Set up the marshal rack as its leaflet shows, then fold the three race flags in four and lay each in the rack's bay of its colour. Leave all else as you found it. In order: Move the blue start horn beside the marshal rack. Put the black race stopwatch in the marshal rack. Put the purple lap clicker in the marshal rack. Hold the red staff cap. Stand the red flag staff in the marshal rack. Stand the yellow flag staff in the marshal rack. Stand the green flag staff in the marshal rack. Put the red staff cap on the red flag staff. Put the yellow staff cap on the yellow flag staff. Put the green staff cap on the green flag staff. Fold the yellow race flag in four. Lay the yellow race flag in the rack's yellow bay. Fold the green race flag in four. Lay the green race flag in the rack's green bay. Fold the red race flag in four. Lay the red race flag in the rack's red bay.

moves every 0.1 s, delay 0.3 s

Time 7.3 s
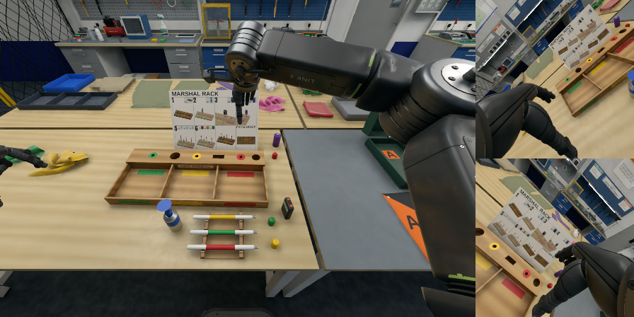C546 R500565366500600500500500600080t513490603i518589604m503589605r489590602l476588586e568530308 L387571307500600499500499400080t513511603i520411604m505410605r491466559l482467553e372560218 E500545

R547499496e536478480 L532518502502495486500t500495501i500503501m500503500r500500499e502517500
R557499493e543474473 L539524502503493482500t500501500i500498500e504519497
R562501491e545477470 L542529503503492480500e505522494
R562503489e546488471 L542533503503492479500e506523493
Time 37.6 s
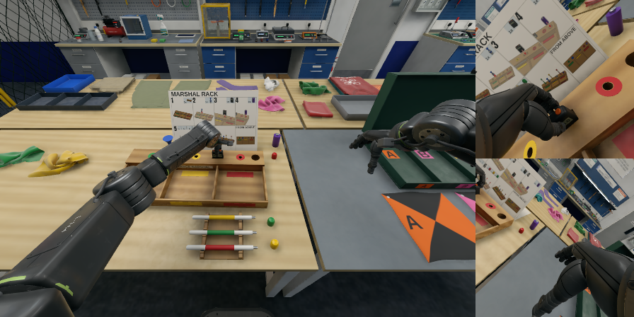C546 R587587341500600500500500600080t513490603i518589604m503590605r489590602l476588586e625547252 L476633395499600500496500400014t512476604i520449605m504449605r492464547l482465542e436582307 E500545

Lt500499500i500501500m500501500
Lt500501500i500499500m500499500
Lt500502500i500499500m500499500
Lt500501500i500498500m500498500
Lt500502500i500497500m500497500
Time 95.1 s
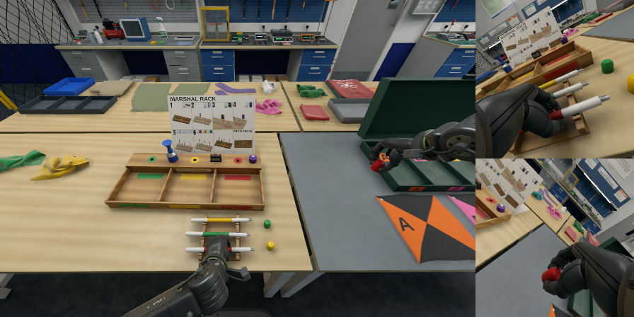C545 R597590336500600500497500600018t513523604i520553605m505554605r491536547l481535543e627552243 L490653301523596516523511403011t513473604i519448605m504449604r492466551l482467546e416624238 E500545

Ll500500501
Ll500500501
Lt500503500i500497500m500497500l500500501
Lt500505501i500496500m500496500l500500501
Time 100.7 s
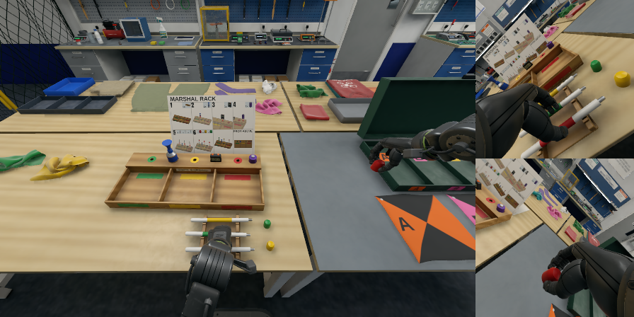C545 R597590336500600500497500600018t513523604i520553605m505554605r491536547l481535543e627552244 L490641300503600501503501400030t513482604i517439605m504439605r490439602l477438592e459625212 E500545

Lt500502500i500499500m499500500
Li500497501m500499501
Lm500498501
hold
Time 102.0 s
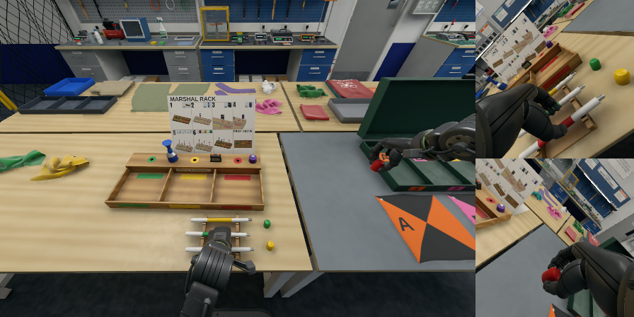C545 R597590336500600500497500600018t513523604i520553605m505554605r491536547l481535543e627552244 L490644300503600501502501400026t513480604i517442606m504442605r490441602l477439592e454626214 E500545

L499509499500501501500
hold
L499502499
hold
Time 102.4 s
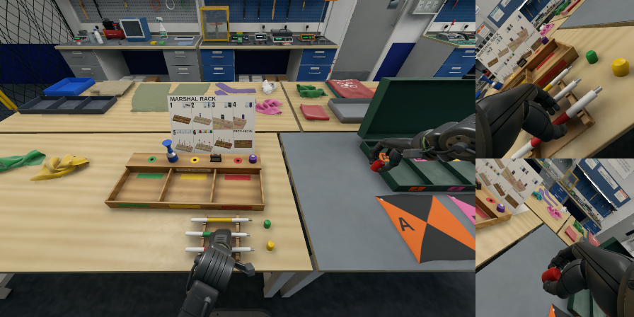C545 R597590336500600500497500600018t513523604i520553605m505554605r491536547l481535543e627552244 L490649301501600500501500400026t513480604i517442606m504442605r490441602l477439592e451626215 E500545

hold
hold
L499500499t500497500i500504500m500504500r500503500l500504500
L500501499t500498500i500502500m500501500r500507500l500507500
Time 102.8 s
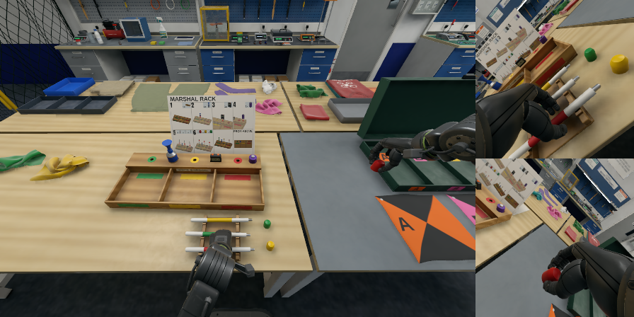C545 R597590336500600500497500600018t513523604i520553605m505554605r491536547l481535543e627552244 L490650301500600500500500400026t513480604i517442606m504442605r490441602l477439592e451626215 E500545

Lt500493499i500505499m500502499r500507500l500507500
Lt500497500i500505500m500504500r500503500l501503500
Lt500497500i500505500m500505500r500505500l501505500
L499500499t500498500i500504500r500505500l500505500
Lt500497500i500506500m500505500l500505500
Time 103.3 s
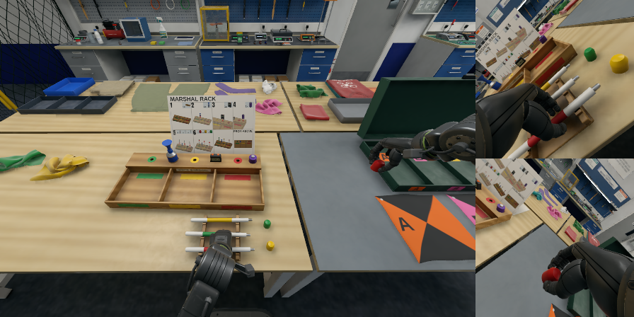C545 R597590336500600500497500600018t513523604i520553605m505554605r491536547l481535543e627552244 L490650301500600500500500400019t513476604i517445605m504444605r490447602l476445592e451626215 E500545

Lt500496500i500505500m500505500r500505500l500505500
Lt500501500m500505500r500500499l500505500
Li500500499m500505500r500499500l500505500
Lt500495499i500503499m500501499r500501500
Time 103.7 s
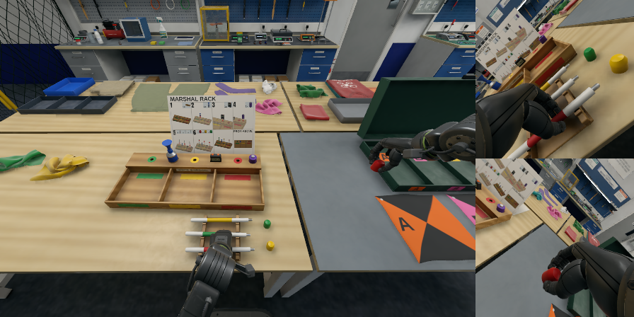C545 R597590336500600500497500600018t513523604i520553605m505554605r491536547l481535543e627552244 L490651301500600500500500400012t513475604i518451606m504450605r490451602l477450592e451626215 E500545

Lt501489498i500505499r500501500
Lt501484496i500508498m500501499
Lt501486496m500503499r500502499
Li499509497l500501500
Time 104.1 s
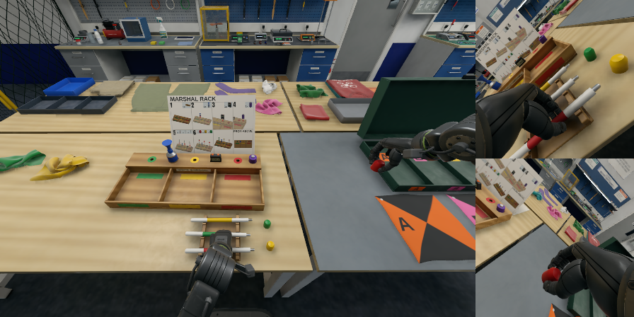C545 R597590336500600500497500600018t513523604i520553605m505554605r491536547l481535543e627552244 L490651301500600500500500400010t513475605i518452606m503452605r489452602l477456592e451626215 E500545

Lm500504498
hold
hold
L499497499
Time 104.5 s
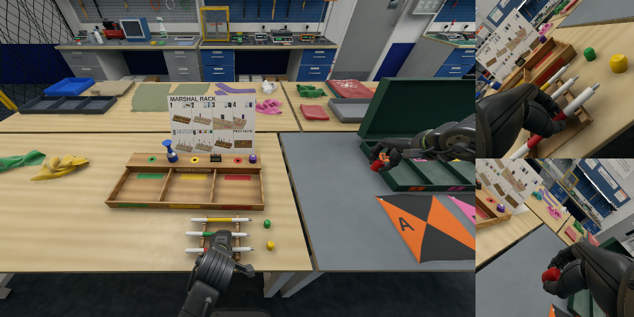C545 R597590336500600500497500600018t513523604i520553605m505554605r491536547l481535543e627552244 L490651301500600500500500400009t513474605i518452606m503452606r489452602l476457592e451626215 E500545

L499493500
L499487500500500498500
L498482500500500494500
L494479500500499488500
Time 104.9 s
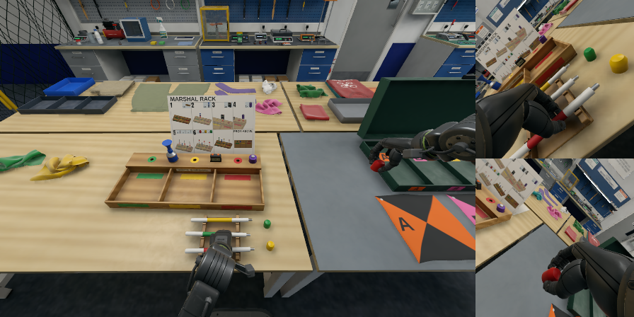C545 R597590336500600500497500600018t513523604i520553605m505554605r491536547l481535543e627552244 L490649301500600500500500400009t513474605i518452606m503452605r489452602l477457592e451626215 E500545

Rt502516495i498494498 L489476501500499483500
L485476503500499480500
L482476504500499478500e477502504
L481476506500500478500e467503509
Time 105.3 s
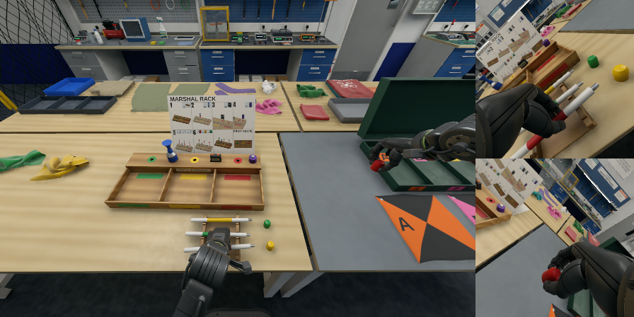C545 R597590336500600500497500600018t513523604i520553605m505554605r491536547l481535543e627552244 L489644301510599500501500400009t513474605i518452606m503452605r489453602l477457592e450626214 E500545

L481475509500500478500t500487496i499510496e459503515
L482475512500500478500e457501518
L483474515500500477500e456499520
L485475517500500477500e457498521
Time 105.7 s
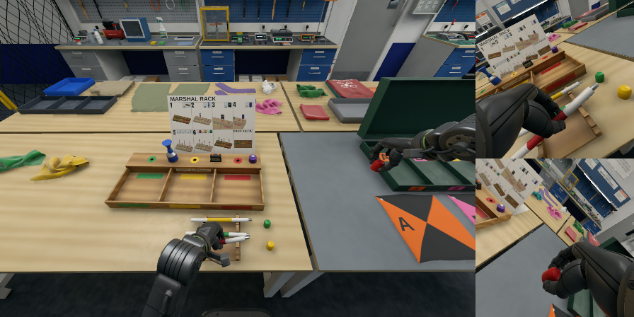C545 R597590336500600500497500600018t514523604i519554605m505554605r491536547l481535543e627552244 L484636303533594500501499400009t513474605i517452606m503452605r489453602l477457592e442627216 E500545

L487475519501500477500e459496521
L491476521501499477500e466496521
Rt500516495 L495476524501498477500e479497520
L497475529501497477500
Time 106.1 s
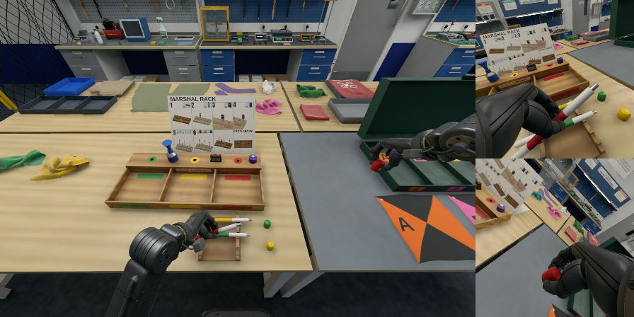C545 R597590336500600500497500600018t514523604i519554605m505554605r491536547l481535543e627552243 L480628308555583500501499400009t513474605i517453606m503452605r489453602l477457592e428627223 E500545

L499474533501497478500
L501473538502497478500
L503473541502496478500
L505475544502496477500
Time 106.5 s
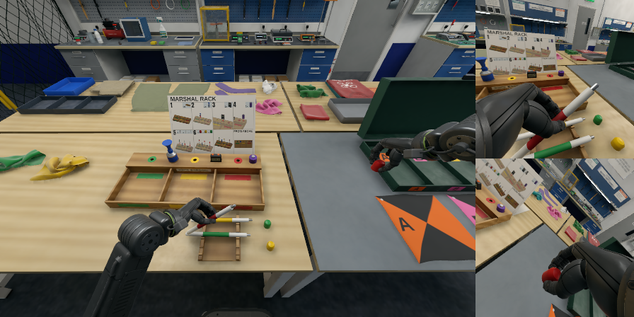C545 R598590336500600500497500600018t513524604i519554605m505554605r491536547l481535543e627552243 L480620317574567502503499400009t513474605i517453606m503452605r489453602l477457592e423626230 E500545

L506477546501496477500e514502534
L508481547502495478500e510500535
L510484548502494479500e505498534
L511488550503491481500m500502499r501500500e506497533
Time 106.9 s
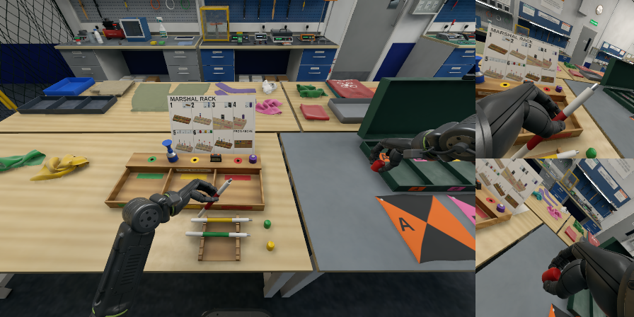C546 R597590336500600500497500600018t513524604i519554605m505554605r491536547l481535543e627552243 L482611331588547505506500400009t513474605i517453606m503452605r489453602l477457592e428628241 E500545

L512490553503487483500e506495533
L513492556504485485500e507493534
L515494558504484486500e509492537
L518497559504484486500e514490539
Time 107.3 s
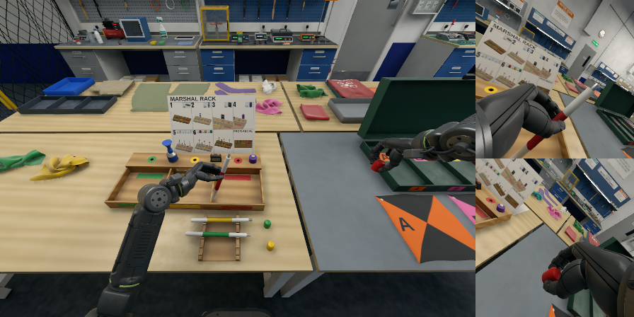C546 R597590335500600500497500600018t513524604i519554605m505554605r491536547l481535543e627552243 L486605350596524515516500401009t512474605i517453606m503452605r490452602l477457592e429627251 E500545

L519499560504483486500e522490540
L519500561504483489500e536489538
L517500560503483492500e549488536
L517502558503482495500e558486533
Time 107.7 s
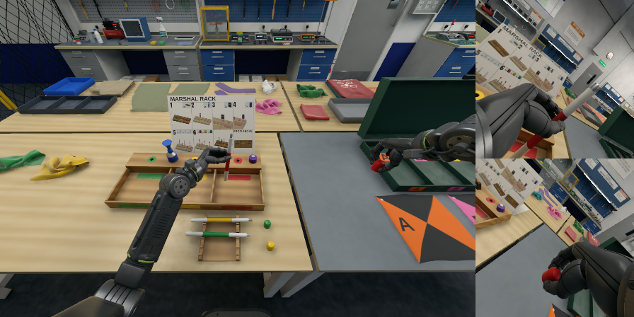C546 R597590335500600500497500600018t513524604i519554605m505554605r491536547l481535543e627552243 L490604367595510530530500405009t512474605i517453606m503452605r490452602l477457592e432624264 E500545

L516505552502483496500e556484530
L512509540501487498500e539484525
Rt499516495i500494498 L508511528500492499500e521486520
L503510515e507490514
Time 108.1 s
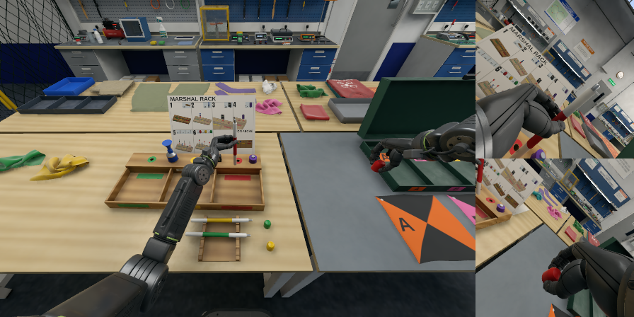C546 R597590335500600500497500600018t513524604i519554605m505554605r491536547l481535543e627552243 L495604387588501547547500412009t512474605i517453606m503452605r490452602l477457592e446619275 E500545

L500509507
L499506502
hold
hold
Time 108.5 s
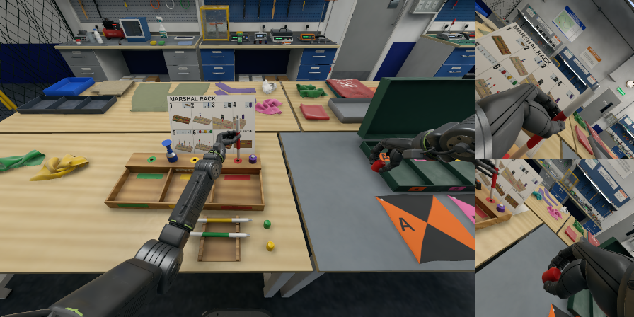C546 R597590335500600500497500600018t511524604i520553605m505554605r491536547l481535543e627552243 L497608394585500553553499415009t512474605i517453606m503452605r490452602l477457592e450616280 E500545

Rt502515496
hold
hold
hold
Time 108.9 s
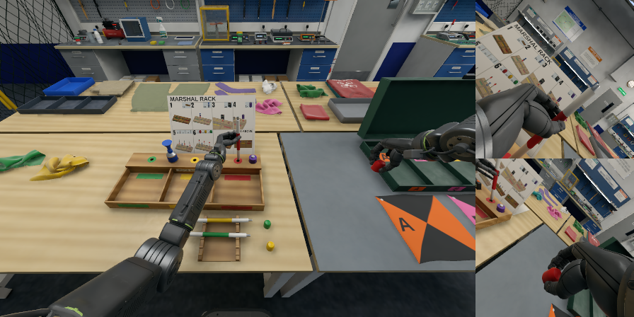C546 R597590335500600500497500600018t511524604i520553605m505555605r491536547l481535543e627552243 L497609395585500553553499415009t512474605i517453606m503452605r490452602l477457592e450616280 E500545

L499499497
L499500496501500501500
L499501496
L499502496501500502500t502487496i500510496r499500500
L499502497
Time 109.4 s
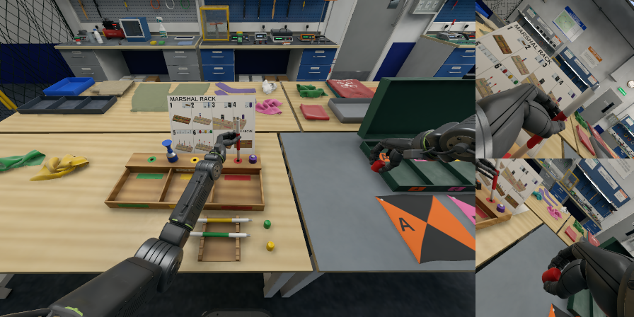C546 R597590335500600500497500600018t512523604i520553604m505554605r491536547l481535543e627552243 L497609394585500553553500415009t512474605i517453606m503452605r490452602l477457592e451616280 E500545

L499503497
Rt502516495 L499503498
hold
L498501499
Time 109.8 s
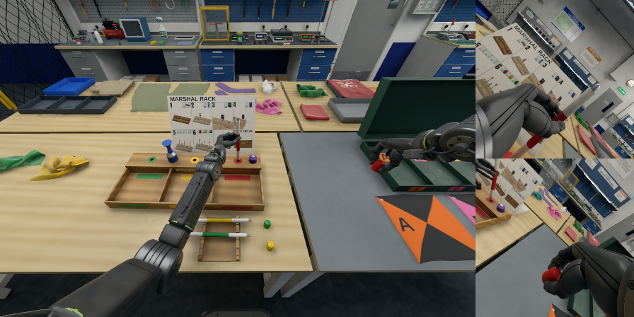C546 R597590335500600500497500600018t512523604i520553604m505554605r491536547l481535543e627552243 L497609394585501553553501415009t512474605i517453606m503452605r489451602l477457592e450616279 E500545

hold
hold
L499499499
hold
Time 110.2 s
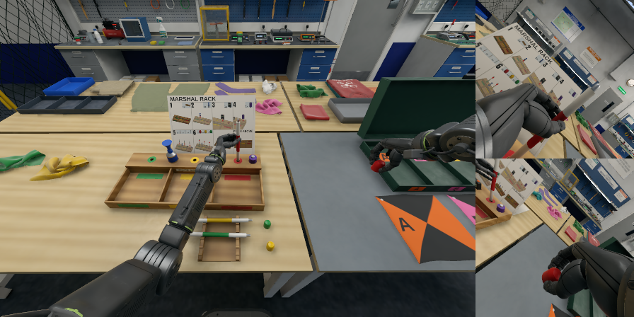C546 R597590335500600500497500600018t512524604i520553605m505554605r491536547l481535543e627552243 L497610393585501553553501415009t512474605i517453606m503452605r489451602l477457592e450617279 E500545

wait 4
L499500499
L499501499
L499503499
L498503499
L498504498
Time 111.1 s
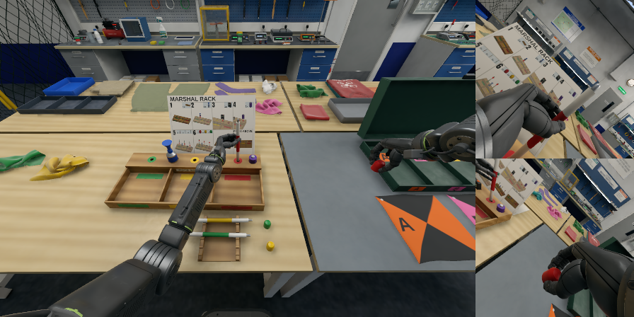C546 R597590335500600500497500600018t512524604i520553605m505554605r491536547l481535543e627552243 L497611394585501553553501415009t512474605i517453606m503452605r489451602l477457592e450616279 E500545

L498504498
L499503498
hold
hold
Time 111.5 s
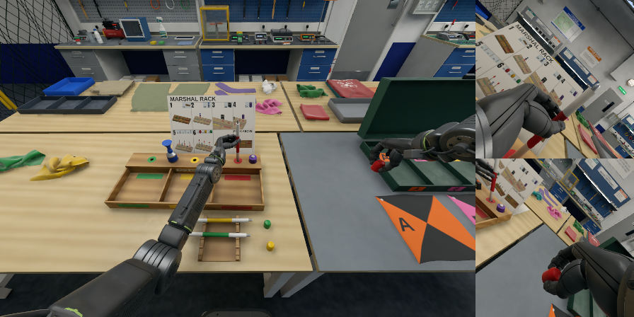C546 R597590335500600500497500600018t512524604i520553605m505554605r491536547l481535543e627552243 L496612393585501553553501415009t512474605i517453606m503452605r489451602l477457592e449617279 E500545

hold
L499500499
Rt503516495 L499502499
L499504499
L499506499m501502500
L499506500
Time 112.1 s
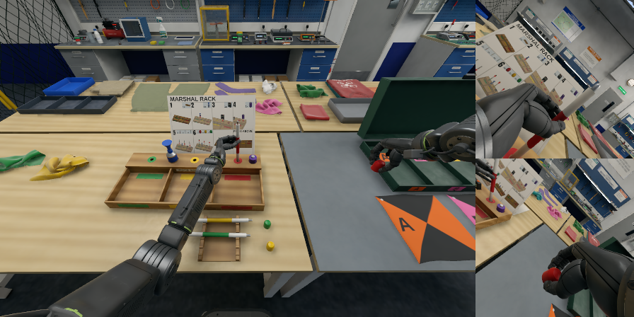C546 R597590335500600500497500600018t512524604i520553605m505554605r491536547l481535543e627552243 L496613393585501553553501415009t512474605i517453606m503452605r489451602l477457592e449617279 E500545

L499506500
L498505499
L498506499
L499506498
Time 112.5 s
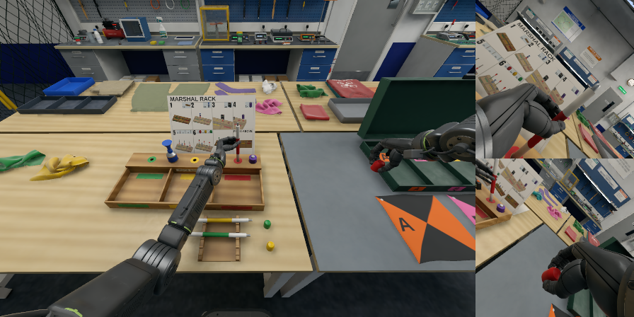C546 R597590335500600500497500600018t514524604i520554605m505554605r491536547l481535543e627552243 L496615394585501553553501415009t512474605i517453606m504452606r489451602l477457592e449616280 E500545

Rt500516495 L499507499
L499507499
L498508499
L498507499
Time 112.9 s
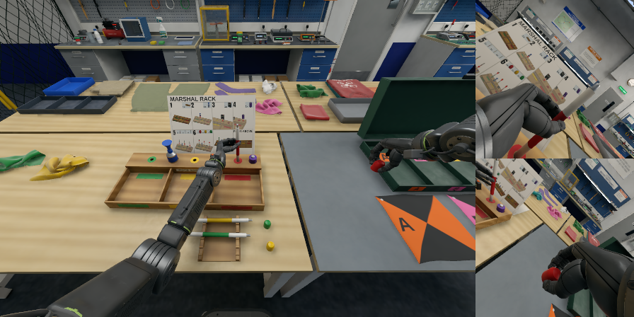C546 R597590335500600500497500600018t514524604i520554605m505554605r491536547l481535543e627552243 L496617394585501553553501415009t512474605i517453606m504452606r489451602l477457592e448616280 E500545

L499507499
L500507499
L500507499
L499507499
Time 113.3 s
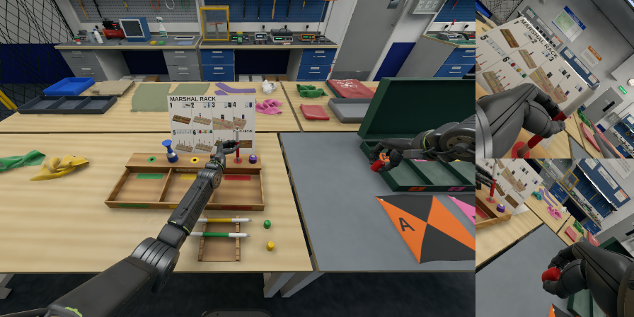C546 R597590335500600500497500600018t514524604i520554605m505554605r491536547l481535543e627552243 L496620394585501553553501415009t512474605i517453606m504452606r489451602l477457592e448616280 E500545

L498506499
hold
L499501499r501502499
hold
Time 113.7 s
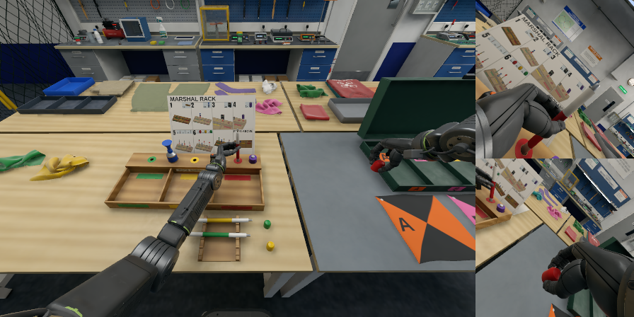C546 R597590335500600500497500600018t514524604i520554605m505554605r491536547l481535543e627552243 L496622394585501553553501415009t512474605i517453606m504452606r489451602l477457592e447615281 E500545

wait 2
L499501499
L499502499
Rt499516495 L499503499
Lr499500500
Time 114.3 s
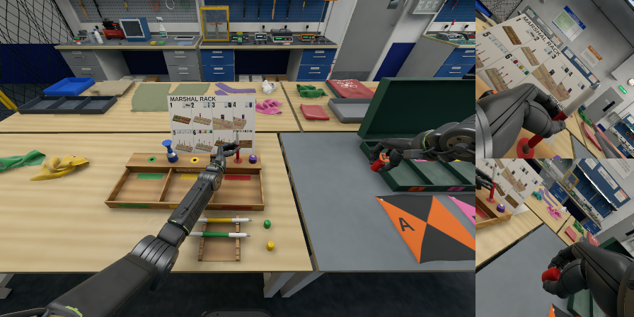C546 R597590335500600500497500600018t514524604i520554605m505554605r491536547l481535543e627552243 L496623394585501553553501415009t513474605i517453606m504452606r490452602l477457592e447615282 E500545

L499503498
L499503498
hold
L499503499
hold
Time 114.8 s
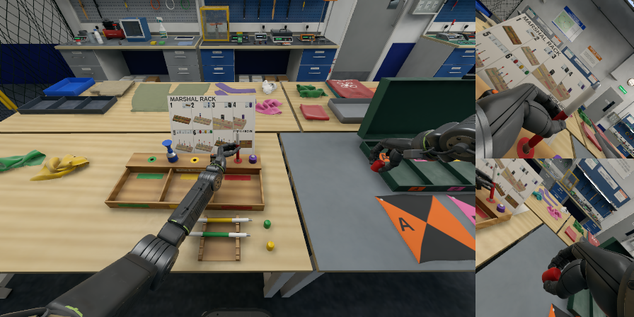C545 R597590335500600500497500600018t512524604i520554605m505554605r491536547l481535543e627552243 L496623394585501553553502415009t514474605i517453606m504452606r489452602l477457592e447615282 E500545

Lt498487496m500503498r501501500
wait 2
L499501499
L499499499t497489497i500509497
Lt499495499i500504499m500501500
Lt501500500i500499500m500499500r500499500
Lt500501500l500499500
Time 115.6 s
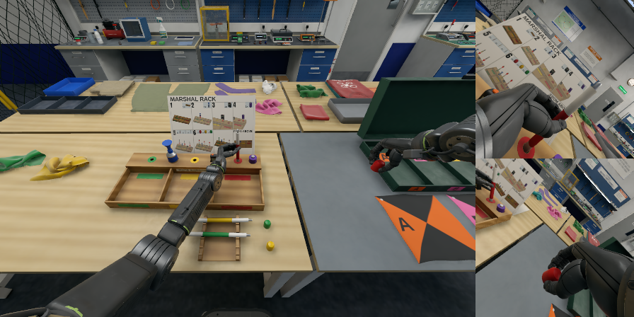C545 R597590335500600500497500600018t512524604i520554605m505554605r491536547l481535543e627552243 L496623394585501553553502415009t515474605i518453606m504452605r490452602l477457592e447615282 E500545

Rt502515495 L499499498t500501500i499498500m500498500r500498500l500498500
Lt500502500i500498500m500498500r500497500l500497500
Lt500504500i500496500m500496500r500495500l500495500
Lt499504500i500494500m500494500r500494500l500491500
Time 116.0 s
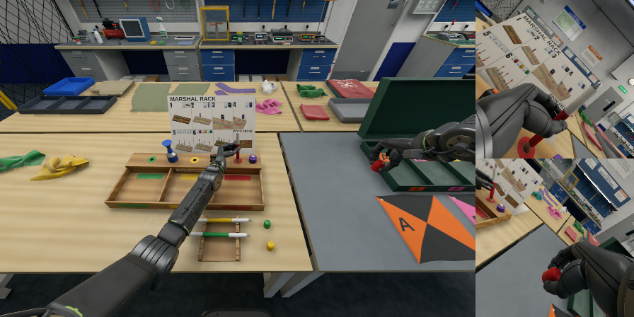C546 R597590335500600500497500600018t512524604i520554605m505554605r491536547l481535543e627552243 L496623394585501553553501415012t515476605i517451606m504450606r490451602l477456592e447615281 E500545

Lt498501499i500495499l500489500
Lt498499499l500492500
Lt498497500m500500499l500495500
Lt499504500i500494500m500495499r500495500l500492500
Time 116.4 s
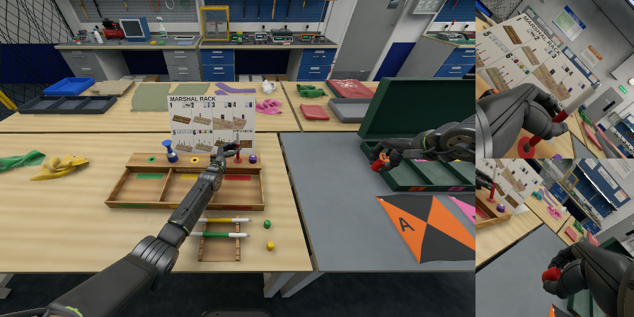C546 R597590335500600500497500600018t513524604i520554605m505554605r491536547l481535543e627552243 L496623394585501553553501415021t514479605i517445606m504445606r490445602l477448592e447615281 E500545

Lt500506500i500493500m500493499r500493500l500492500
Lt500506500m499494500
hold
hold
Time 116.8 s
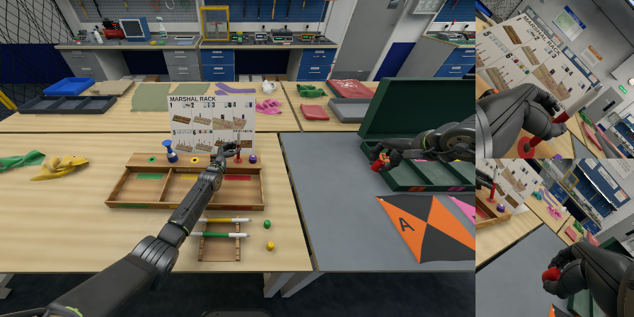C546 R597590335500600500497500600018t513524604i520554605m505554605r491536547l481535543e627552243 L496623394585501553553501415027t513481604i517440605m504440605r490440602l476438592e447615281 E500545

hold
hold
hold
hold
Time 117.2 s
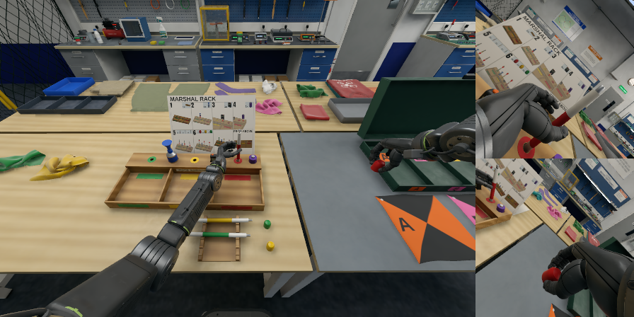C546 R597590335500600500497500600018t513524604i520554605m505554605r491536547l481535543e627552243 L496623394585501553553501415033t513484605i517438605m503438605r490437602l476436592e447615281 E500545

hold
hold
hold
hold
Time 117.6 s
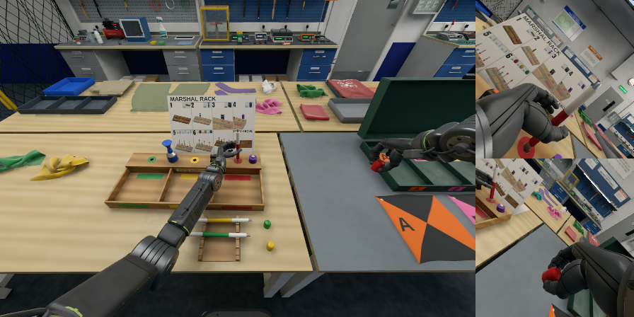C546 R597590335500600500497500600018t513524604i520554605m505554605r491536547l481535543e627552243 L496623394585501553553501415033t513484605i517438605m503438605r490437602l476436592e447615281 E500545

Rt500515495m500490496
hold
hold
L493499495
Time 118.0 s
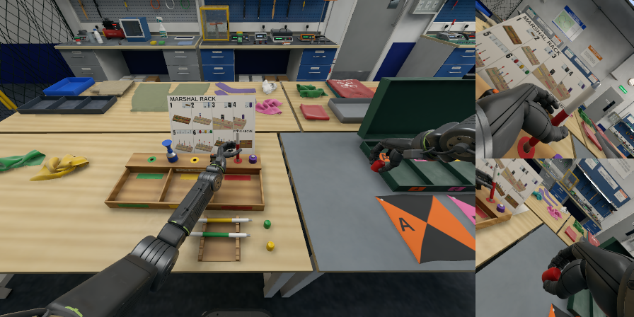C546 R597590335500600500497500600018t513524604i520554605m505554605r491536547l481535543e627552243 L496623394585501553553501415033t513484605i517438605m503438605r490437602l476436592e447615281 E500545

L486499492
L478498486
L474496482t500498500i500502500m500502500r500502500l500501500
L476494478498503504500t500495499i500501500m500501500
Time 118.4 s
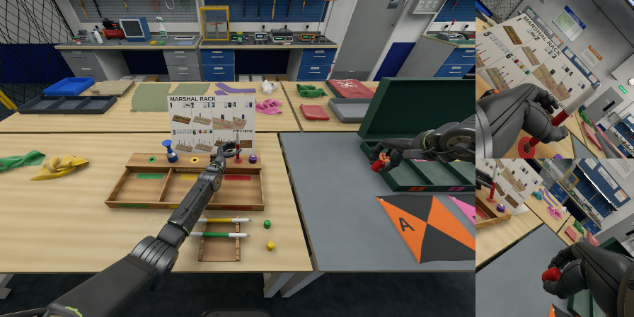C546 R597590335500600500497500600018t513524604i520554605m505554605r491536547l481535543e627552243 L495623393585501553553501415033t513484605i517438605m503438605r490437602l476436592e446616280 E500545

L479492475496506509500t500498500i500501500e461506484
L483490471494509514500i500501500
L486489467493511517500
L489490463492512518500t500501500
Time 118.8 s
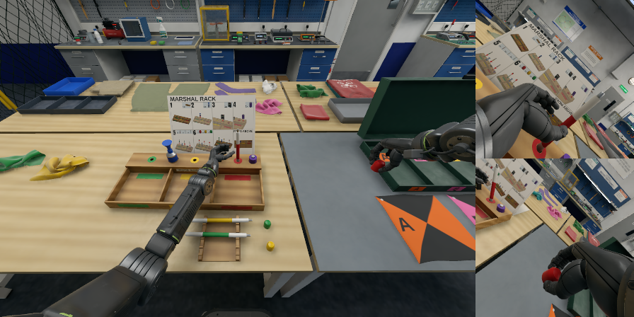C546 R597590335500600500497500600018t513524604i520554605m505554605r491536547l481535543e627552243 L488622387586506551551501414029t513481604i517439605m503439605r490439602l476437592e438620274 E500545

L492492461491512518500
L493493459491512518500
L494494459491512518500t500499500i500501500m500502500r500501500l500502500
L496495461492512519500t500495499m500501500
